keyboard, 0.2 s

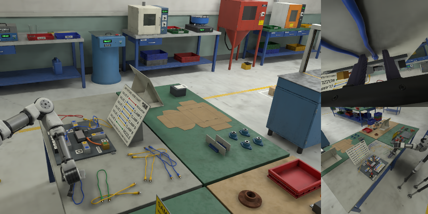R -410 987 1183, -23 62 75, -96 0 -28, 30. Base. Camera 1003, 2 43 90, 100 -5 0

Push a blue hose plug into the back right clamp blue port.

> a2 w8 x11
